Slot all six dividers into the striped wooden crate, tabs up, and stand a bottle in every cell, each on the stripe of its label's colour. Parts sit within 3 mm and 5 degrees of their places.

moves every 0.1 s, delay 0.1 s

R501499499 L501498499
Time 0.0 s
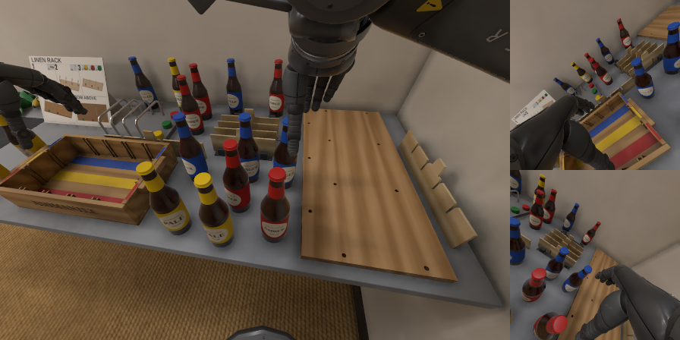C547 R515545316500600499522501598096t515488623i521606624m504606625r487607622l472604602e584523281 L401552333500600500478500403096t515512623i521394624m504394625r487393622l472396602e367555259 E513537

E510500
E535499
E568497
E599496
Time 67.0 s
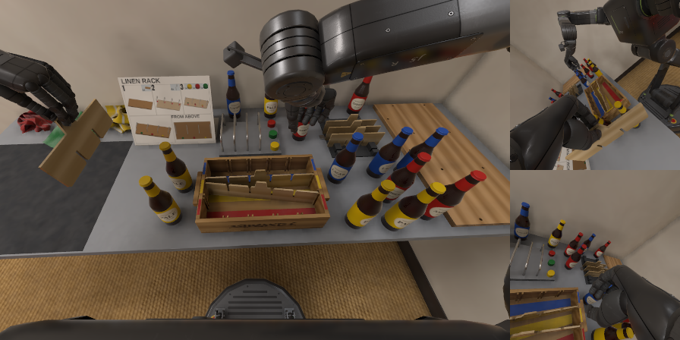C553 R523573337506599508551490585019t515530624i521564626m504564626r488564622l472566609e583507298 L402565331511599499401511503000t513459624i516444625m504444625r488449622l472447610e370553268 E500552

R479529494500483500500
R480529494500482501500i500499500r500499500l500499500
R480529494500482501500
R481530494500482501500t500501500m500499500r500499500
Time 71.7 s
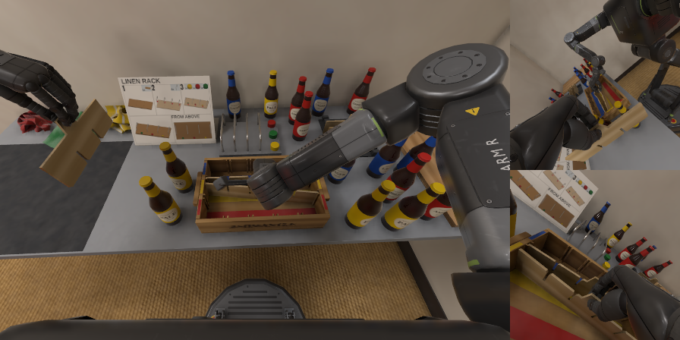C553 R504627332501599510500490599000t515541624i520555626m505554625r488549622l472551609e570540314 L402565330511599499401511503000t513459624i516445625m504444625r488449622l472447610e370553267 E500552

R501482499
R501480499
R501479500
R501479499
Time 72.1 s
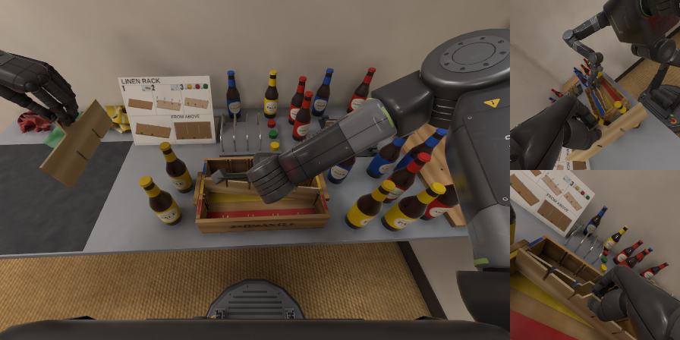C553 R504620332501599510500490599000t515541624i520555626m505554625r488549622l472551609e572535313 L402565330511599499401511503000t513459624i516445625m504444625r488449622l472447610e370553268 E500552

R500479500
R501480499
R501480499
R501480499
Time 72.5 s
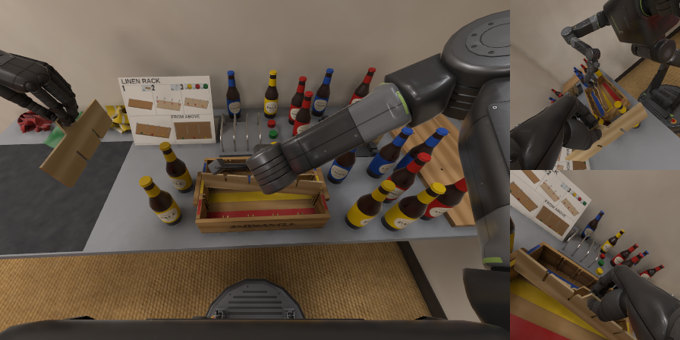C553 R504612333501599510500490599000t515541624i520555626m505554625r488549622l472551609e573530312 L402565330511599499401511503000t513459624i516445625m504444625r488449622l472447610e370553267 E500552

R501481499
R501483497500499500500
R501487495500498500500
R501492494500496500500
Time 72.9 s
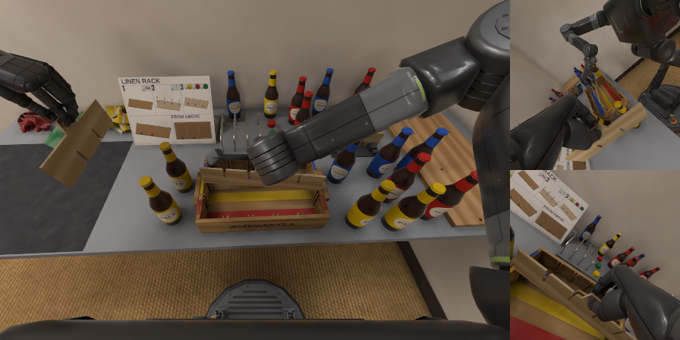C553 R504605332501599510500490599000t515541624i520555626m505554625r488549622l472551609e575526310 L402565330511599499401511503000t513459624i516445625m504444625r488449622l472447610e370553268 E500552

R501497493500495500500
R501500492499495500500
R502501491499495500500
R502501490500495501500
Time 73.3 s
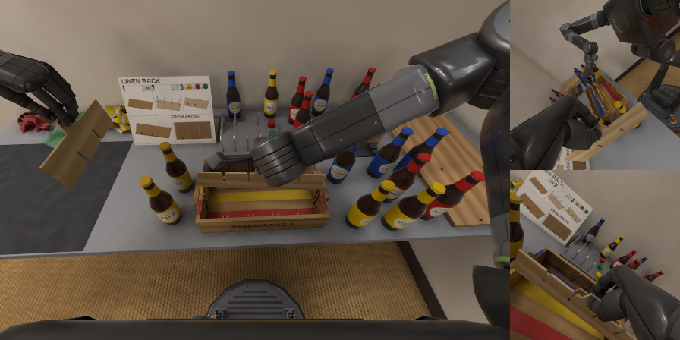C553 R504605330500600509494491599000t515541624i520555626m505554625r488549622l472551609e577524309 L402565331511599499401511503000t513459624i516445625m504444625r488449622l472447610e370553268 E500552

R501501490500495501500t502524488m500491495
R501501492500496500500
R502500495500497500500
R502499497500498500500
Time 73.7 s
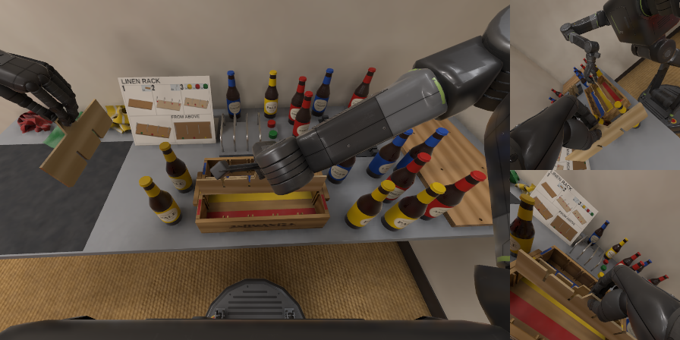C553 R504605326500600509487491599000t515541623i520555626m505554625r488549622l472551609e578525309 L402565331511599499401511503000t513459624i516445625m504444625r488449622l472447610e370553268 E500552

hold
R501499499
hold
hold
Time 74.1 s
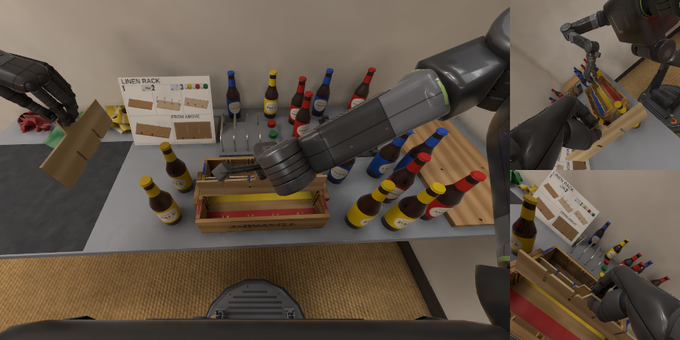C553 R504605326499600509486491599000t515541623i520555626m505554625r488549622l472551609e579525308 L402565331511599499401511503000t513459624i516445625m504444625r488449622l472447610e370553268 E500552

hold
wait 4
R502501498503501502500
R504502498506501504500
R504501498505501504500
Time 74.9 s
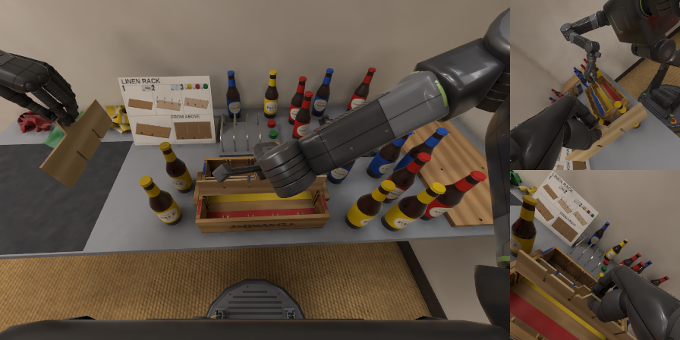C553 R505606326498599511487488598000t515541623i520555626m505554625r488549622l472551609e579525309 L402565331511599499401511503000t513459624i516445625m504444625r488449622l472447610e370553268 E500552

R502499499
hold
hold
hold
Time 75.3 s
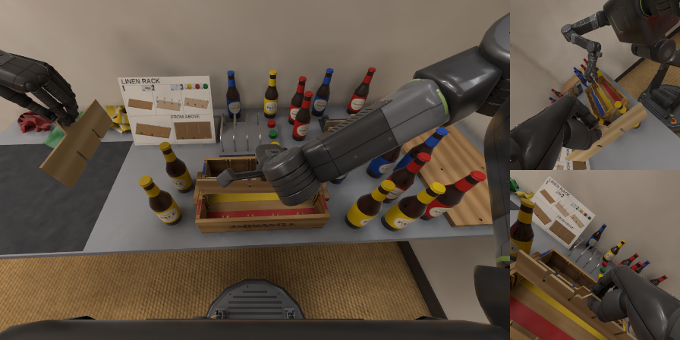C553 R505606326495599515488485598000t515541623i520555626m505554625r488549622l472551609e580527309 L402565331511599499401511503000t513459624i516445625m504444625r488449622l472447610e370553268 E500552

hold
Rt502523490i499482492
hold
hold
Rt502524489i503480491m500493496
